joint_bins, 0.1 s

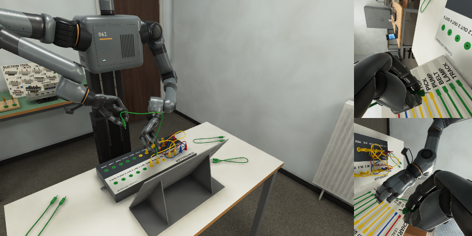R joints 83 101 -110 144 149 -8 -140, 401 -143 359, 69 30 -66, -40 92 0, 5, tips 17 35 124, 24 56 125, 6 56 125, -13 42 57. L joints -1 26 -38 105 -154 31 114, 452 -26 199, 72 2 -70, -6 100 -2, 6, tips 16 -35 124, 24 -56 125, 6 -57 125, -14 -42 57. Torso joints 902. Base. Camera 1104 -448 763, -68 57 -46, 63 77 2

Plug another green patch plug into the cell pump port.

103 129 148 125 144 127 107 0 128 128 128 128 128 128 128 128 128 128 128 128 124 123 129 130 119 130 134 0 128 128 128 128 128 128 128 128 128 128 128 128 128 128 128 128
